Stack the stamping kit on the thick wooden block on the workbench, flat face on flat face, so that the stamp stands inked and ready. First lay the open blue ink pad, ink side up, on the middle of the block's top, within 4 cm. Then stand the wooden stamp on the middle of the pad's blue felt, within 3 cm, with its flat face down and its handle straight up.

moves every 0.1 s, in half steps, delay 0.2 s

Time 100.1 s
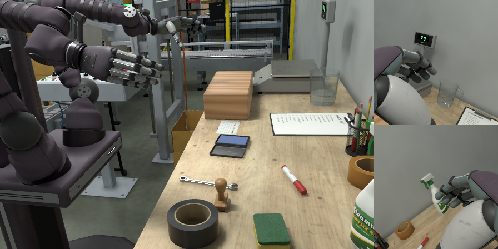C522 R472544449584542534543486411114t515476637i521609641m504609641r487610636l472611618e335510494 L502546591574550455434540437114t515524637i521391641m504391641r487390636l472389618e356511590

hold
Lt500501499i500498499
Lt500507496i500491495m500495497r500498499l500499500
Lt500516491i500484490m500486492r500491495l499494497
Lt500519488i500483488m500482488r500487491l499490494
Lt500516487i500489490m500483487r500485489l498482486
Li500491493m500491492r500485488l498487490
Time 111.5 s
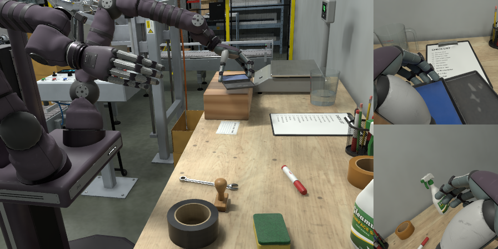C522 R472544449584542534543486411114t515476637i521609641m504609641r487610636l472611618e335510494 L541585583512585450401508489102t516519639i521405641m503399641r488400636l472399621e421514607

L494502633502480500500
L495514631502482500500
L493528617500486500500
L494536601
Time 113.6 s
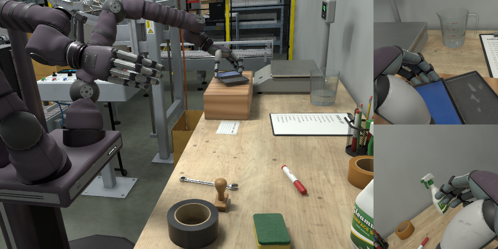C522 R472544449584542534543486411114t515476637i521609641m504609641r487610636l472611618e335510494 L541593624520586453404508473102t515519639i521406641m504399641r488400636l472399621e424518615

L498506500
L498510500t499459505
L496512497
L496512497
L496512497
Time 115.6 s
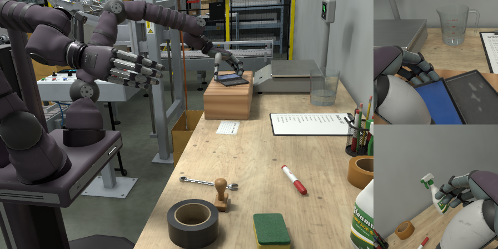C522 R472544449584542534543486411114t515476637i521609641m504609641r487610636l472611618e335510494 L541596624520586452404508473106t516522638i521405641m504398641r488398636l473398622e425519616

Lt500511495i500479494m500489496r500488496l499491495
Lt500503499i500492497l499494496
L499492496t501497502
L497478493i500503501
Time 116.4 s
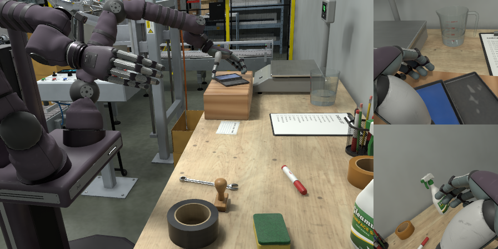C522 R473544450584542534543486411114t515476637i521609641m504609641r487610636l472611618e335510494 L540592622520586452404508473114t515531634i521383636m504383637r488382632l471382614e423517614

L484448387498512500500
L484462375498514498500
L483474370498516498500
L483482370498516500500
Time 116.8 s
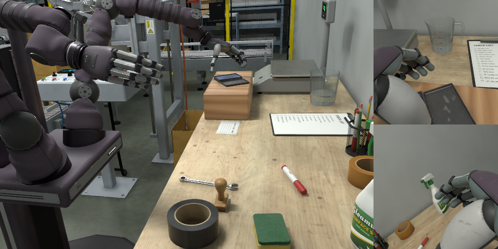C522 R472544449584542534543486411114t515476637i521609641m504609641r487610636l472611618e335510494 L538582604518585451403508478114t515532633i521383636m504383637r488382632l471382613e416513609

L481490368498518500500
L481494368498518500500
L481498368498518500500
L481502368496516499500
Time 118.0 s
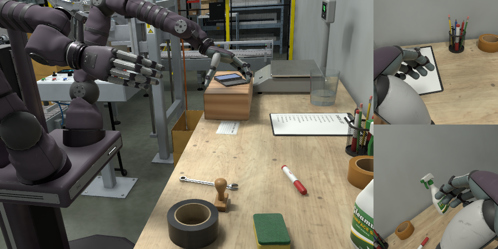C522 R472544449584542534543486411114t515476637i521609641m504609641r487610636l472611618e335510495 L529582536503583444401509507114t515532633i521383636m504383637r488382632l471382613e419511600

L481508368496516497500
L481508370498516498500
L481508368498516498500
L483508368498516500500
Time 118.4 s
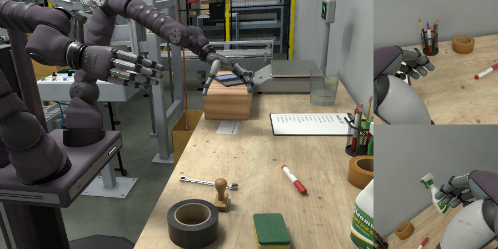C522 R472544449584542534543486411114t515476637i521609641m504609641r487610636l472611618e335510495 L525584513498582443402510517114t515532633i521383636m504383637r488382632l471382613e425511593

L483510368496516499500
L483512370496516499500
L481514370496516497500
L481514370496516497500
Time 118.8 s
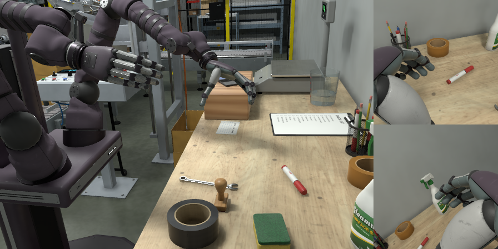C522 R472544449584542534543486411114t515476637i521609641m504609641r487610636l472611618e335510495 L523586493493581442404510525114t515532633i521383636m504383637r488382632l471382613e432513582

L481514370496516497500
L482518372496516499500
L482520372496516499500
L482526374496516499500
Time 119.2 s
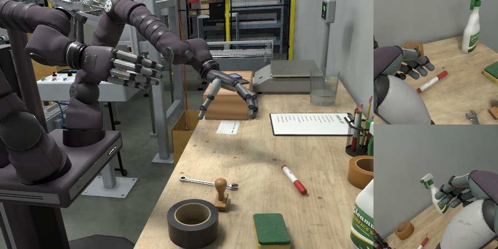C522 R472544449584542534543486411114t515476637i521609641m504609641r487610636l472611618e335510495 L519589468488581442407511535114t515532633i521383636m504383637r488382632l471382613e438517569

L481528378498516498500
L483534389498512498500
L486534406498508498500
L489534431
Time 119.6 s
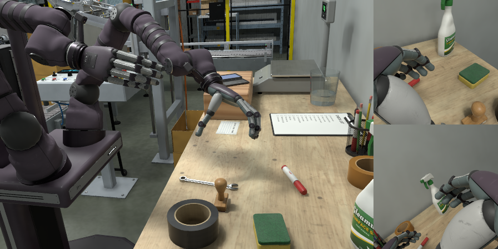C522 R473544449584542534543486411114t515476637i521609641m504609641r487610636l472611618e335510495 L516593449483580443411512543114t515532633i521383636m504383637r488382632l471382613e445524556

L492526458
L494516480
hold
hold
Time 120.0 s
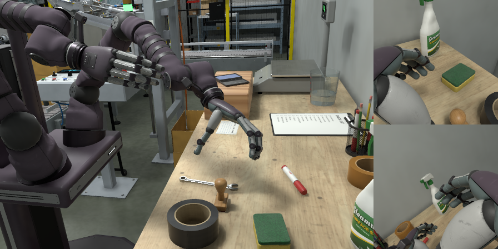C522 R472544449584542534543486411114t515476637i521609641m504609641r487610636l472611618e335510495 L515599437482580443412512546114t515532633i521383636m504383637r488382632l471382613e446529547

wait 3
L499498504
L499498506
hold
hold
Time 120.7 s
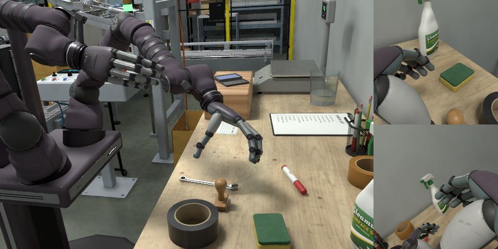C522 R472544449584542534543486411114t515476637i521609641m504609641r487610636l472611618e335510494 L515600437482580443412513545114t515532633i521383636m504383637r488382632l471382613e445528547

hold
L498506498t500498501i500504502m500505502r500504502l501503502
L496516491t500490505i500513504m500513504r500513504l501510506
L493532482m500513503l501510506
L492542476498500502500t500491505i500510502m500511502r500510502l501510505
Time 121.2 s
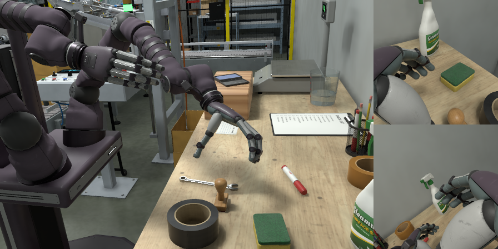C522 R472544449584542534543486411114t515476637i521609641m504609641r487610636l472611618e335510494 L515601436482580443412513545114t515528635i521388639m504389639r488388634l472386616e445529547

L493550474t500492502i500514500m500513500r500513500l501509502
L491548474i500513500m500512500r500512500l500514501
L492542478t500489500i500512500m500512500r500512500l500512500
L493532482t500487500i500513500m500512500r500512500l500511500
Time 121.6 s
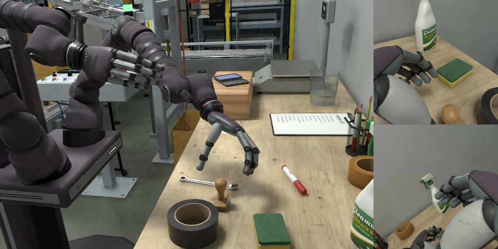C522 R472544449584542534543486411114t515476637i521609641m504609641r487610636l472611618e335510495 L514608433481579442412512545098t515517639i521404640m504404640r488403636l473399621e447533542

Lt500487500i500512500m500512500r500512500l500511500
Lt500488500i500505500m500505500r500510500l500510500
Lt500489500i500505500m500505500r500505500l500504500
L498498502i499505500r500503500l500503500
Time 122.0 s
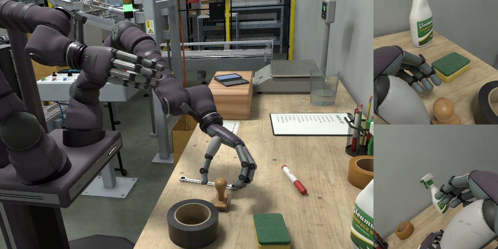C522 R472544449584542534543486411114t515476637i521609641m504609641r487610636l472611618e335510495 L513613429481579442412512545066t515500640i521420640m504420640r488419636l473417621e447535538

Lt500499500i500503500
Lt499500500
Lt500492500i500505499m500503499r500507500l500506500
Lt500491500i500511500m500511500r500510500l500510500
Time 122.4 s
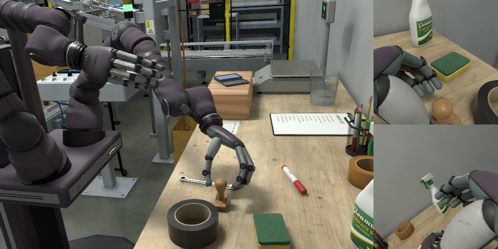C522 R472544449584542534543486411114t515476637i521609641m504609641r487610636l472611618e335510495 L513613429481579442412513545056t515494640i521424640m504423640r488422636l473420621e446535538

Lt500490500i500511500m500512500r500512500l500511500
Lt500493500i500511501m500511501r500512500l500512500
Li500511500m500512500r500512500l500512500
Lt500495500i500510500m500511500r500505500l500506500
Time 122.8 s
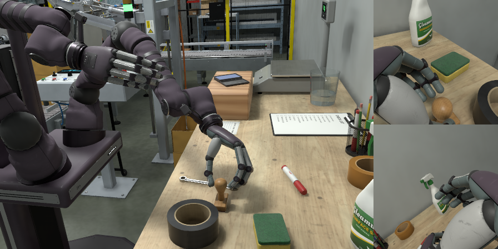C522 R472544449584542534543486411114t515476637i521609641m504609641r487610636l472611618e335510495 L513613429481579442412512545032t515483640i521436641m504435641r488436636l473433621e446535538

Lt500502500i500501500m500506500r500505500l500506500
Lt500496499i499502499m500500499r500504500l500504500
Lt501488498i499504498
Lt501484497i499507497m500501498r500502500
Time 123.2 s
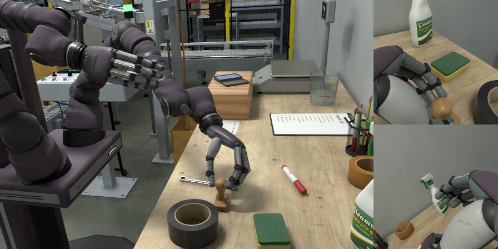C522 R472544449584542534543486411114t515476637i521609641m504609641r487610636l472611618e335510495 L513613429481579442412513545026t515484640i521442641m504443641r488445636l473443621e446535538

L497496504t501489498i500506498
L498482508t501489498i500509497m501505498r500502500l500502500
L501464516
L506440532500494500500
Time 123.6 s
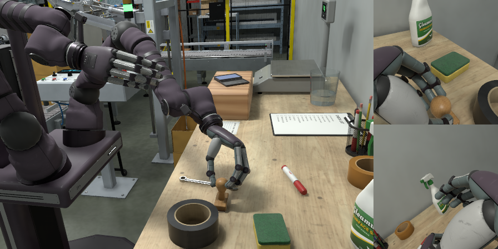C522 R472544449584542534543486411114t515476637i521609641m504609641r487610636l472611618e335510495 L513613430481579442412512545024t515480639i521441641m504441640r488447636l473444621e446534538

L511422549500488500500
L515408570500478500500t500488498m500505499
L521408590500468500500
L527414603500462500500t501486497i499510497
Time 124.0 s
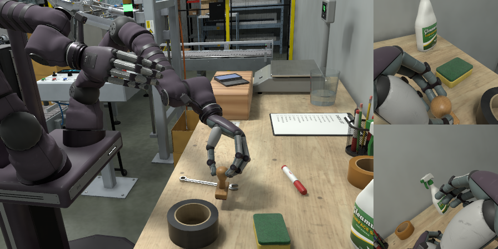C522 R472544449584542534543486411114t515476637i521609641m504609641r487610636l472611618e335510494 L514603435484579441410512541024t515480639i522442641m504441640r488448636l473446621e441527543

L533424612500458500500t501484497m500506498
L538436620502458500500
L541444622502456500500i498510496
L543454625502456500500t502484497m500506497
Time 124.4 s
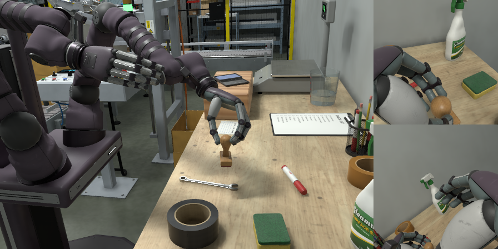C522 R472544449584542534543486411114t515476637i521609641m504609641r487610636l472611618e335510494 L521588455499579439402512518023t515480639i522442641m504442641r488448636l473446621e427517545

L543460625500458498500
L542466627500458498500
L542472629502458500500
L542476629502456500500
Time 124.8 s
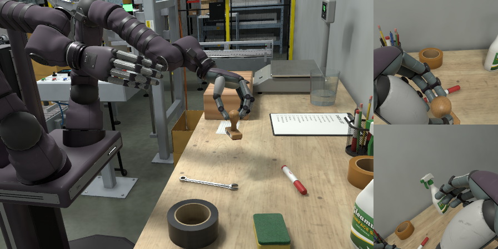C522 R472544449584542534543486411114t515476637i521609641m504609641r487610636l472611618e335510494 L529581476514579440401512493023t516480640i521442641m503442641r488448636l473446621e416513544

L540480630502456500500e470502478
L535482631500456498500
L531484632502458498500
L527486634502458498500
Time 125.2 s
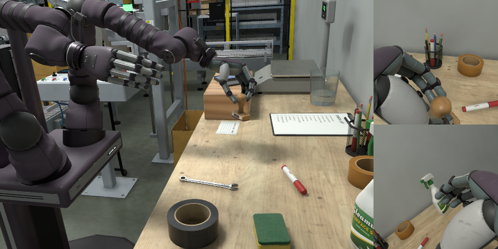C522 R472544449584542534543486411114t515476637i521609641m504609641r487610636l472611618e335510494 L537577498529579446406512468023t516480640i521442641m503442641r488448636l473446621e410513541

L523486633502456500500
L517486634500456500500
L510486635500456500500
L504486637500458500500t500484496m501505498
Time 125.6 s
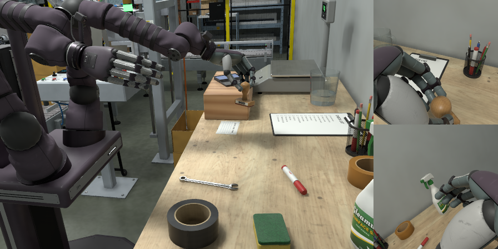C522 R472544449584542534543486411114t515476637i521609641m504609641r487610636l472611618e335510495 L542575518540579454415512448023t516480640i521442641m503442641r488448636l473446621e408515537

L498486634502458500500
L494486635502458500500
L490486635502456500500
L486486636500456498500
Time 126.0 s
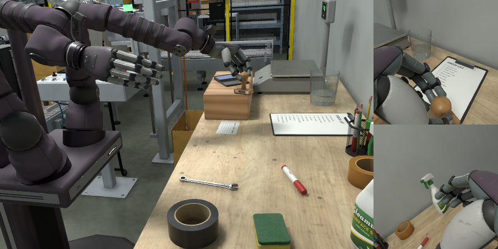C522 R472544449584542534543486411114t515476637i521609641m504609641r487610636l472611618e335510495 L543573542550579465431512429023t515480639i521442641m504442641r488448636l473446621e407517532

L484486633500456498500e514516480
L482488633500458500500e522516484
L482490635502458500500e531516488
L482492633502458500500
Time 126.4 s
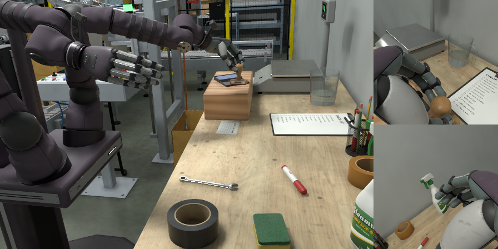C522 R472544449584542534543486411114t515476637i521609641m504609641r487610636l472611618e335510494 L541571569558579481454512412023t515480639i521442641m504442641r488448636l473446621e409520529

L482496633502458500500
L484498633500456500500
L486502634500456500500
L490508635500458500500
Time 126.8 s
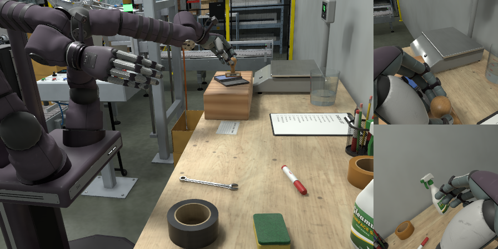C522 R472544449584542534543486411114t515476637i521609641m504609641r487610636l472611618e335510494 L539570589561579494474512404023t515480639i521442641m504442641r488448636l473446621e417523527

L495514631500462500500
L498524624500470500500
L501530610500480500500
L502534582
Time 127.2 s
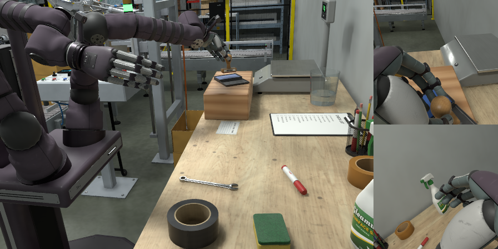C522 R472544449584542534543486411114t515476637i521609641m504609641r487610636l472611618e335510494 L538572616560580510500512401023t515480639i521442641m504442641r488448636l473446621e429527530

L501532555
L500522529
hold
hold
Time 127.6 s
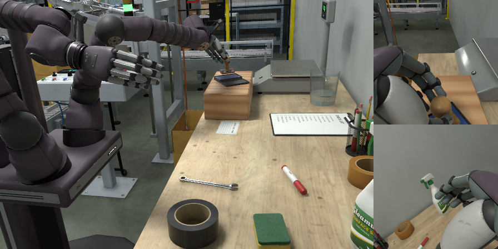C522 R473544449584542534543486411114t515476637i521609641m504609641r487610636l472611618e335510494 L539578627559580512504512401023t515480639i521442641m504442641r488448636l473446621e437529534

hold
hold
hold
hold
L496498499
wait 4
